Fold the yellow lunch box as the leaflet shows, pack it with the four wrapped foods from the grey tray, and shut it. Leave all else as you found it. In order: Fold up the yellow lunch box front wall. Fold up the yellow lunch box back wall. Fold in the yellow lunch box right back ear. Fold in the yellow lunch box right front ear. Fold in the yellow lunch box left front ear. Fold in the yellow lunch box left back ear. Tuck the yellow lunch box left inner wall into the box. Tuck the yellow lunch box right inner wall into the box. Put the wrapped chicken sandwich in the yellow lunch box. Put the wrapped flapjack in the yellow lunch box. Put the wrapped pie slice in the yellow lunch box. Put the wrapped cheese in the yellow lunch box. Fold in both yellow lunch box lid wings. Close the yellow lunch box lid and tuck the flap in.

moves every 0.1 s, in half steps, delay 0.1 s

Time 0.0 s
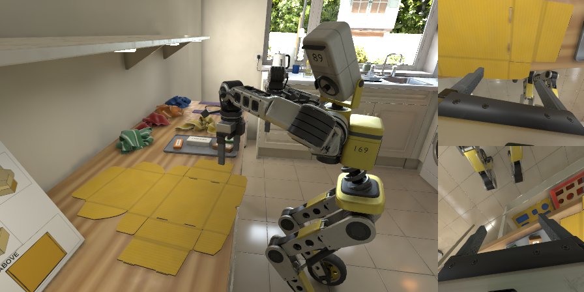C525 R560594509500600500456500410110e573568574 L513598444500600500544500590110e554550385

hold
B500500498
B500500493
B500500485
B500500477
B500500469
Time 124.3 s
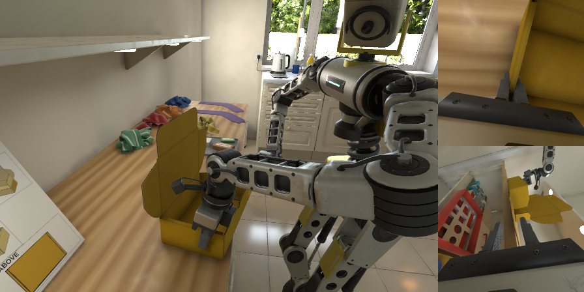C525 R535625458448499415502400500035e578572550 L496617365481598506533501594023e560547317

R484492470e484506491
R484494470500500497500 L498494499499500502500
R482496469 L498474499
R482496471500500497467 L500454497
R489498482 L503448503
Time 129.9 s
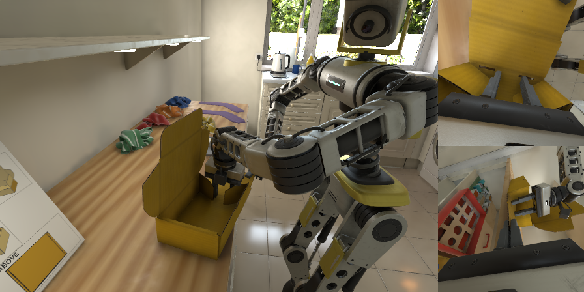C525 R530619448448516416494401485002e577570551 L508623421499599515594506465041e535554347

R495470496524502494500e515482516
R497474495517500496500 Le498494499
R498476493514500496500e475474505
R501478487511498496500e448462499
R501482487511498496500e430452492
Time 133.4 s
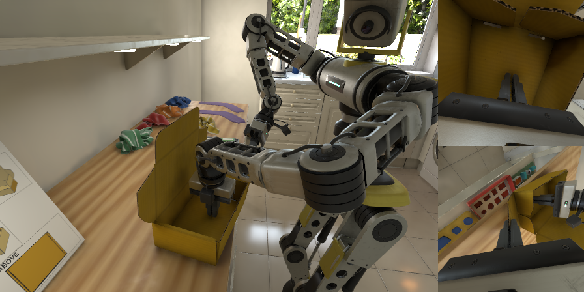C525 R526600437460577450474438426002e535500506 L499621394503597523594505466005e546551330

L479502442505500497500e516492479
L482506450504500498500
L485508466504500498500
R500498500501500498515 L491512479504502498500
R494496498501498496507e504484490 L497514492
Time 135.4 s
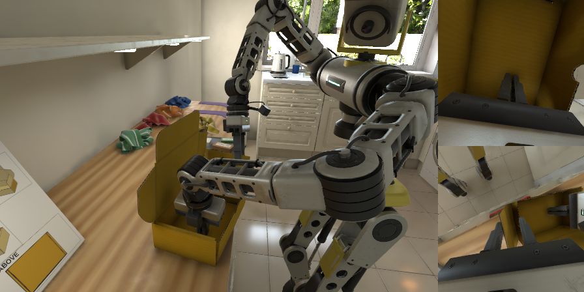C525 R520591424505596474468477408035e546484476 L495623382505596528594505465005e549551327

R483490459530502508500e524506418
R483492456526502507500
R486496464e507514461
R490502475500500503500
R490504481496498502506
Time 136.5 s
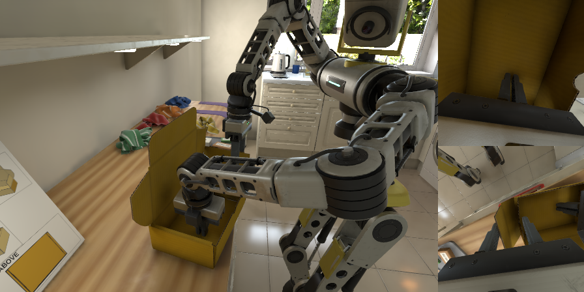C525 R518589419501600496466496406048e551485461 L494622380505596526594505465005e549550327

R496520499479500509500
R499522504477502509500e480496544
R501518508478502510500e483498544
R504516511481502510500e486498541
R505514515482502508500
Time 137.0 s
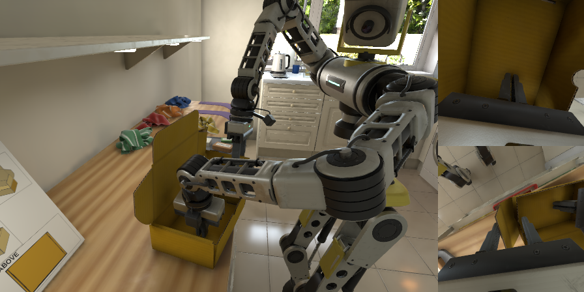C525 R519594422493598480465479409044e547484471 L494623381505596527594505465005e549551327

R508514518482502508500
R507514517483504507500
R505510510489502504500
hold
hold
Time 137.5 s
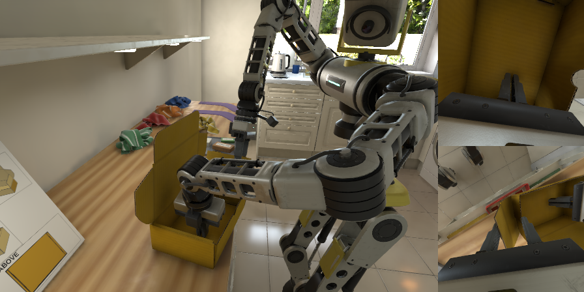C525 R520596425488595471465468412044e547483475 L494623381505596527594505465005e549551327

hold
hold
hold
Re494504510
Re487508521
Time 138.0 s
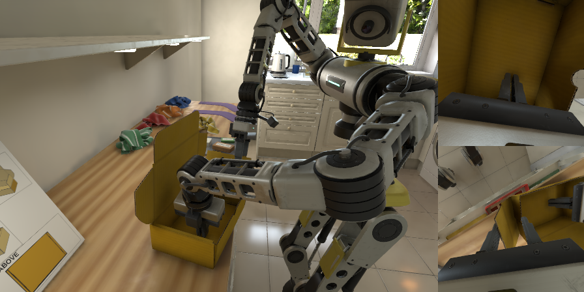C525 R520596425488595470465468412044e546483476 L494623381505596527594505465005e549551327

Re485510527 L503508505501500498500
Re484514528
Re481518534
Re477522538
Re473528546
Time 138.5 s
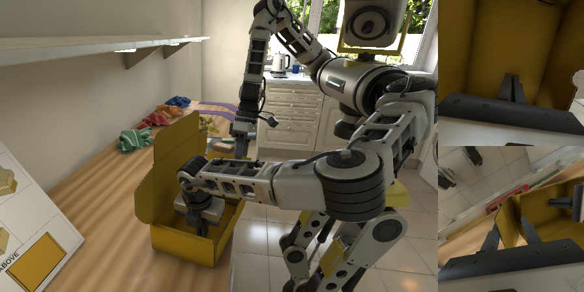C525 R520596425488595470465468412044e541488484 L494623381505596527594505465005e549551327

Re470538553
Re469548557
Re467558559
Re470568559
Re474576554
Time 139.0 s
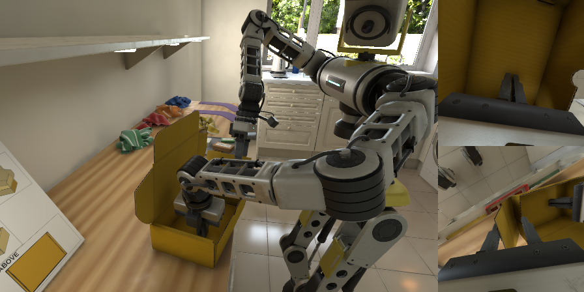C525 R520596425488595470465468412044e533501500 L494623381505596527594505465005e549551327

Re478580550
Re482584545
Re487588536
Re492578527
hold
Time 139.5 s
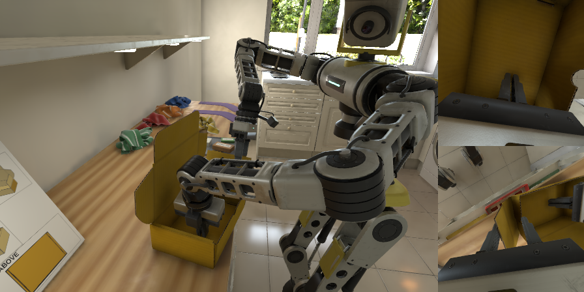C525 R520596425488595470465468412044e529524511 L494623381505596527594505465005e549551327

hold
hold
L503506503498500490500
L503506503493500481500
L503506503491500477500
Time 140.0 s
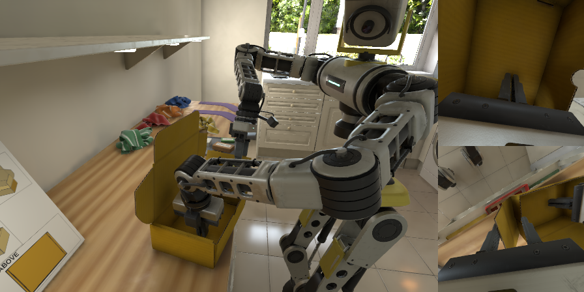C525 R520596425488595470465468412044e528525511 L494623381512596525594498465005e546551330

L503506503493500478500
L503506503493500478500
L503504503491500479500
L503506503493500486500
hold
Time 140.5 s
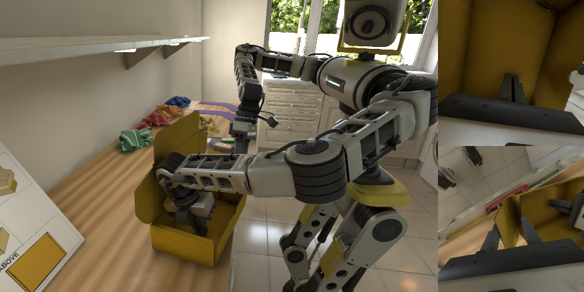C525 R520596425488595470465468412044e528524511 L494623381528594519592479466004e540551338

hold
L504506501498500493500
L504508501496500486500
L504508501493500483500
L506508502493500483500
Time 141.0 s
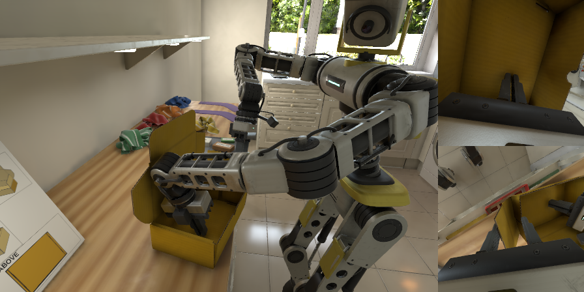C525 R520596425488595470465468412044e528524511 L494623381536592515590470467005e537552342

hold
hold
hold
R494502492502500501500 L506512502
R488502484506498502500 L506514502
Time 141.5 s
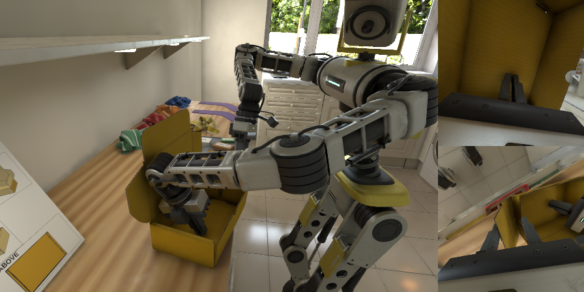C525 R520596425487595470465468412044e528524510 L494623381538591515589468468004e536552345

R484502476510498501500
R484500470513500501500
R485500468514500499500
R485498466514500499500
R485496466517502499500
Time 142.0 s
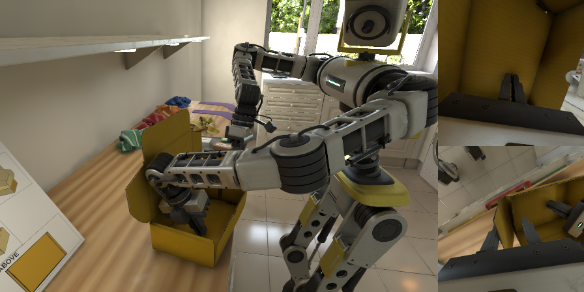C525 R516596417488598482465479409044e526523496 L494623381538591515589468468004e536552345

R485492466517502499500
R485488468517500499500
R485484468514500499500
R485482468509500502500
R485484468
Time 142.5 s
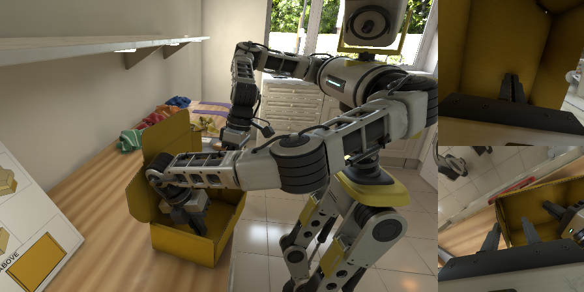C525 R512593408488599496465492407044e526521481 L494623381538591515589468468004e536552345

R484494467499500504500
R484504467497500503500
R490506478
R497502492497500500500
R498500499
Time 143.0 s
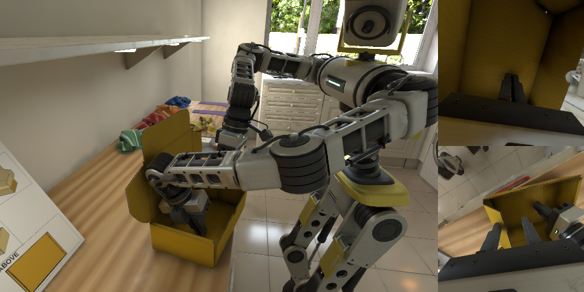C525 R510592402487599495465490407044e527522475 L494623381538591515589468468004e536552345

hold
hold
R495516488499500502500
R493530478496500502500
R494536479496500502500
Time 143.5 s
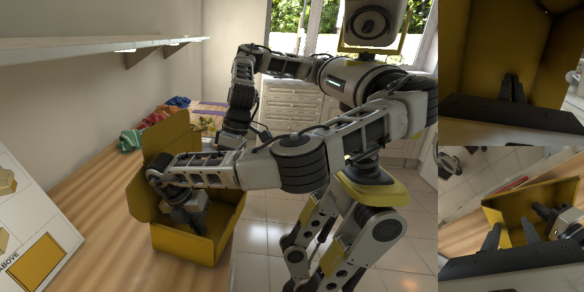C525 R509595400486599493465488407044e527524473 L494623381538591515589468468004e536552345

R495534488496500502500
R495532493
R498532496
R497530492
R494528489
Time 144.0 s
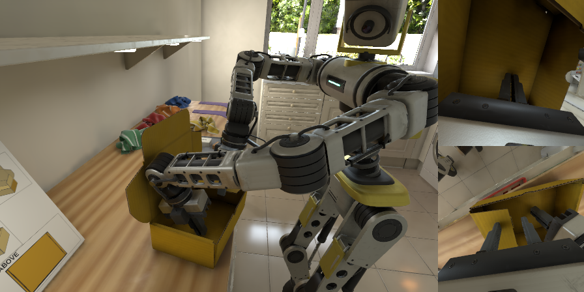C525 R508603398485598491465487407044e527529471 L494623381538591515589468468004e536552345

R496522499496500502500
R501514508492500503486
R504510517496502502500
R504508517501500498482
R502508515508500497500
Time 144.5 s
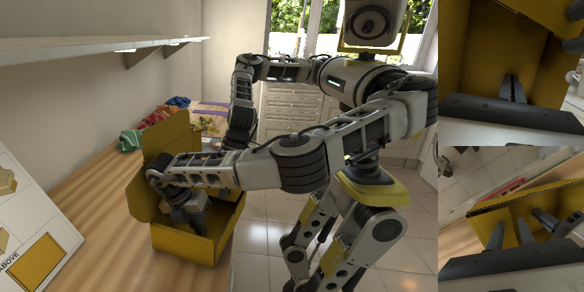C525 R509606400485598490465485408014e526531474 L494623381538591515589468468004e536552345

R502506515512500495485
R506504518519500493500
R505500515523500491500
R502500504528500490500
R497502492528500490500
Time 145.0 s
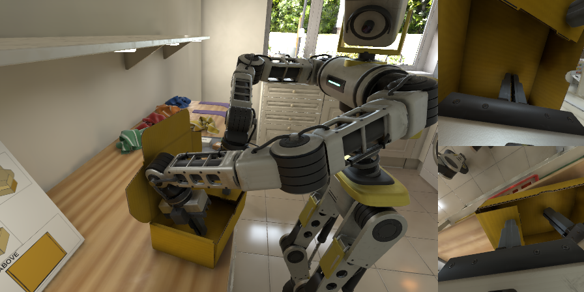C525 R510606403492599510464507407000e528531466 L494623381538591515589468468004e536552345

R495500485526500491500 L506514502
R496496486523498491514e527560441 Le502506501
R500496500519500493512e519570469
R502498515514502493526
R500494518507502498500
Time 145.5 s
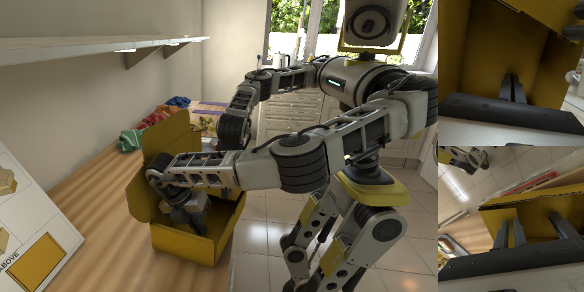C525 R510605402499596527466525409012e534542454 L494623381538591515589468468004e536552345

R500496516503500500529
R500496516502500501500
R500496516500500503515
R501496517
R501496514499502502515
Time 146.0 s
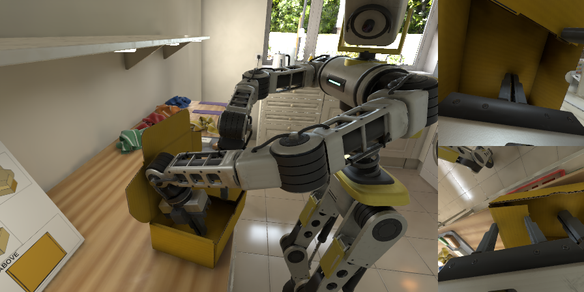C525 R511604406499596528466526410056e531541459 L494623381538591515589468468004e536552345

R502496515
R501496514500500500515
R499500510
R497500503
hold
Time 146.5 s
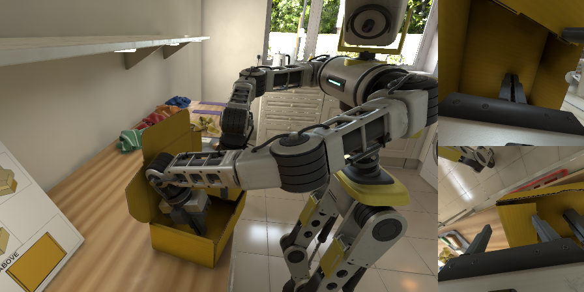C525 R512603409500596528466526410086e530540463 L494623381538591515589468468004e536552345

hold
R499510510489502506500
R502518515479502509500
R499524513477500509500
R497526503478500510493
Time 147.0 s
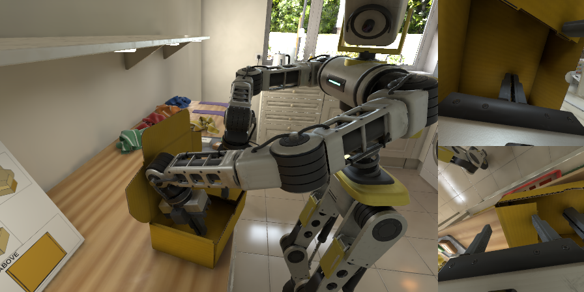C525 R513606411494599514465511407086e527541473 L494623382538591515589468468004e536552345

R497526497481500507500
R496526499485500505489
R496524499492502503500
R496522502497502500488
R496522502500500500500
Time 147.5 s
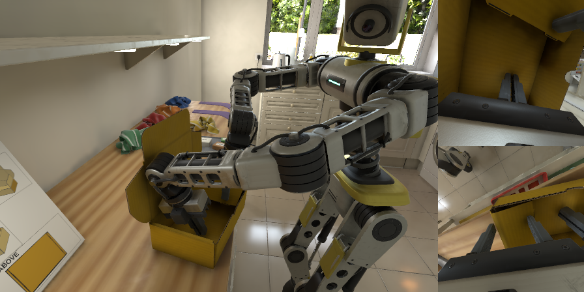C525 R512611410490599504464500407056e526545479 L494623382538591515589468468004e536552345

R496522505500500500490
R499520507
R501518508501500498492 L506514502500500497500
R499518510
R499520510503500500492
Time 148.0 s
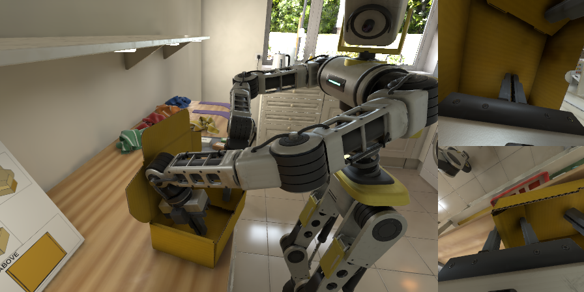C525 R512616412490599503464500407039e526547480 L494623382538591515589468468004e536552345

R499514513
R501508511500500500491
R498504511
R499502510501500498490
R499502510
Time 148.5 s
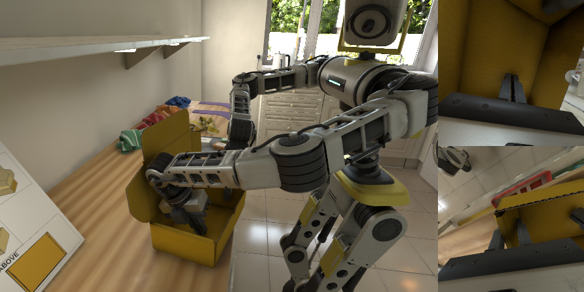C525 R512617414490599503464499407022e526547483 L494623382538591515589468468004e536552345

R499502510
R501504508
hold
R499504507506500500490
hold
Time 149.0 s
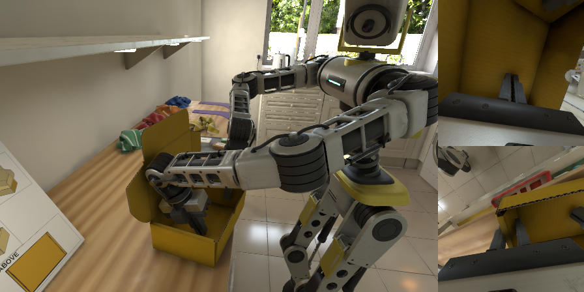C525 R512617415489599501464497407018e526547484 L494623382539591515589468468004e536552345

R500504506506500500491
R500504506507500498491
R500504506507500498491
hold
hold
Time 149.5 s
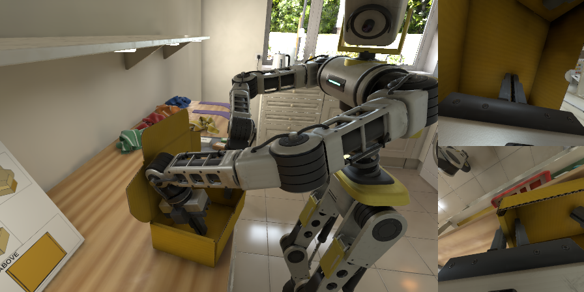C525 R512617415490599502464498407017e526547484 L494623382539591515589468467004e536552345

hold
hold
hold
hold
R499504504502500501500
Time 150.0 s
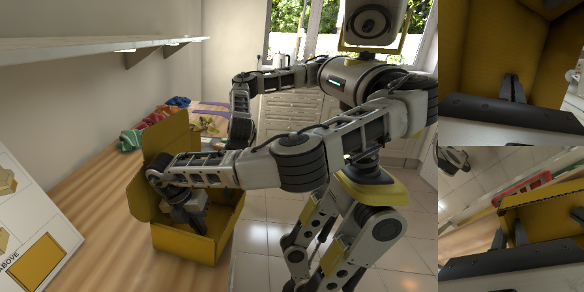C525 R512617415490599502464498407017e526547484 L494623382539591515589468467004e536552345

R499504504497500503500
R499504504496500502500
R497504503493500502493
R499504502493500502493
R499504502493500502494
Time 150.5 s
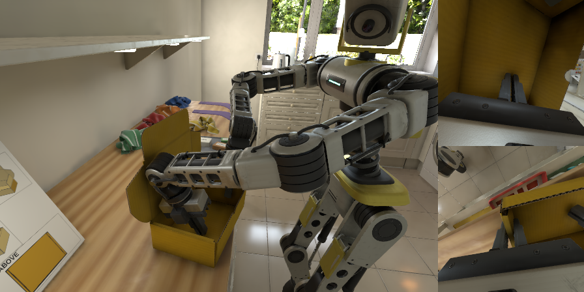C525 R512617416487599496465491407012e526548488 L494623382539591515589468467004e536552345

R499504502495500503494
R499504502496500502494
R499504502500500500500
R499504502504500498500
R499504502507500498500
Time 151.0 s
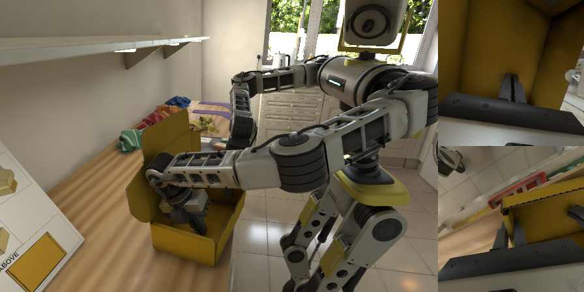C525 R512617416488599497465492407012e526548488 L494623382539591515589468467004e536552345

R497504503508500497500
R497504503511500496500
R497502503511500496500
hold
R499502502503500500495
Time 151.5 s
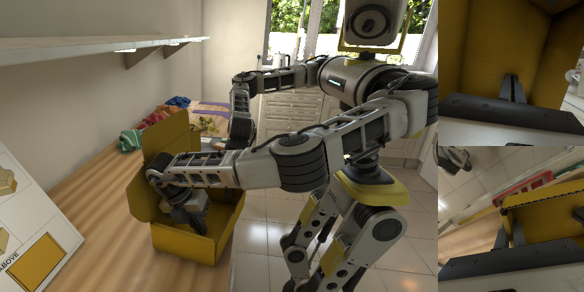C525 R512617416490599503465499406009e526547484 L494623382539591515589468467004e536552345

R499502502503500500495
R497502500
hold
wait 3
R497502500500500500506
hold
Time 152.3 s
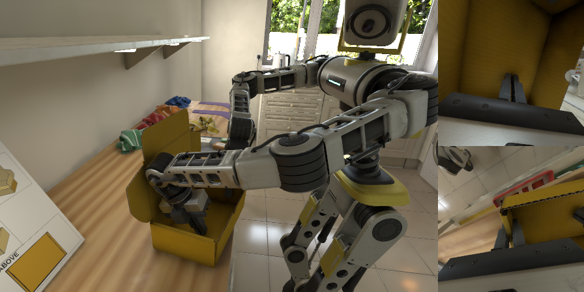C525 R513617416490599504465500406009e526547484 L494623382539591515589468467004e536552345

R497504500
R497506500
R497510500
R497512500
R497514500
R497516500500500500506
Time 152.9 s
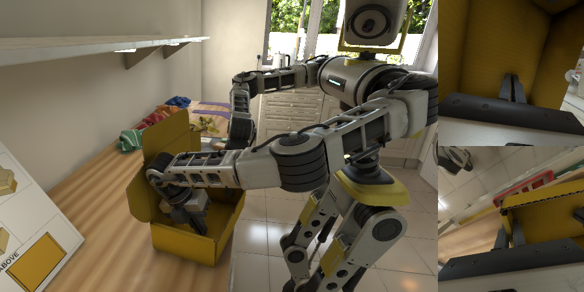C525 R513617416490599504465500406009e526547484 L494623382538591515589468468004e536552345

R497518500
R497520500
R497520500
hold
hold
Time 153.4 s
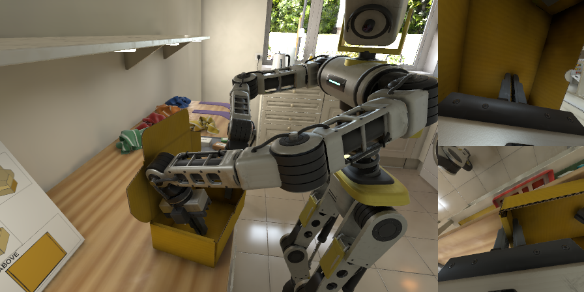C525 R512618416490599504465500406009e526548484 L494623382538591515589468468004e536552345

hold
R497508500500500500490 L505486497503500508500
R497504500 L505458494507500519504
R497502500 L504438493512500526500
L504434495512500526503
L505438494510500528500
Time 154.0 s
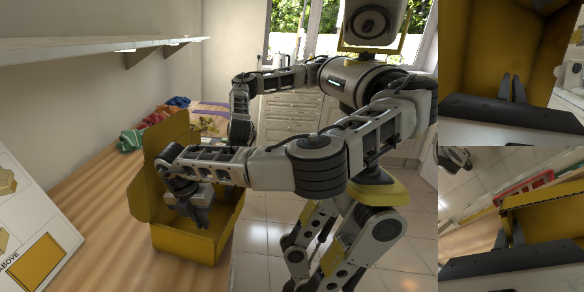C525 R512618416490599504465500406009e526548484 L496612381522595521593486466010e544547331

L507440492510500528500
L507442492510500525500
L504444493509498523503e540474460
R499502504 L504446493502496515500
R496502510 L506446490498494506500
